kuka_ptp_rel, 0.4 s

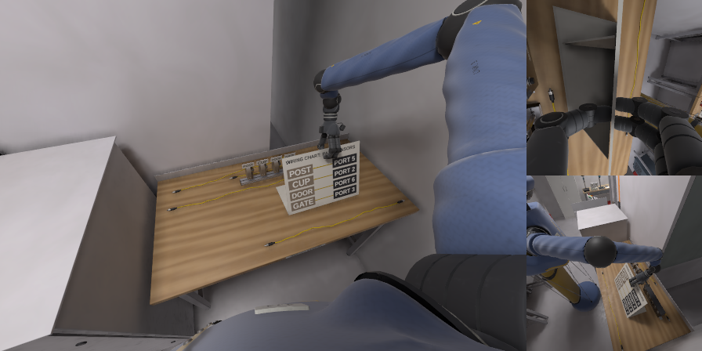R joints 110 41 -143 80 -78 42 -66, 699 -501 224, -49 11 -86, -87 -4 49, 0, tips 0 -12 158, 15 8 159, -15 8 159. Torso joints 884. Base. Head -15 48. Camera 135 -29 848, 64 -17 -75, -26 -97 0

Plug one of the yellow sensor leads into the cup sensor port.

PTP_REL {A1 0.44, A2 1.12, A3 0.26, A4 1.75, A5 0.12, A6 -0.91, A7 0.85}
GRIP(0.3)
